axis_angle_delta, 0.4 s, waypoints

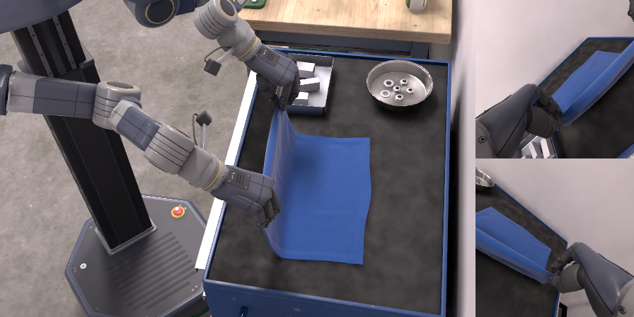R 581 152 1083, 11 12 -99, 68 72 16, 0, tips 15 37 125, 21 52 126, 6 52 126, -12 47 122, -27 49 109. L 379 341 1083, 11 7 -99, -82 -56 -13, 0, tips 15 -33 124, 21 -48 125, 4 -46 125, -12 -47 122, -28 -49 109. Camera 1173 -175 2099, -56 28 -78, 54 84 -9

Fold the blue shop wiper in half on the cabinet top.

right position: 4.1 4.5 -3.0; rotation: 0.67 -0.74 0.01 4.2; gripper: 0.0; thumb: 0.5 3.9 -2.1; index: -0.3 -2.3 -1.1; middle: -0.1 -1.1 -0.6; ring: 0.0 0.1 0.0; little: 0.0 0.1 0.0
left position: 4.1 4.5 -3.0; rotation: 0.48 -0.54 -0.69 0.6; thumb: 0.4 -3.7 -1.8; index: -0.3 2.0 -1.1; middle: 0.1 0.8 -0.5; ring: 0.0 0.0 0.0; little: 0.0 0.0 0.0
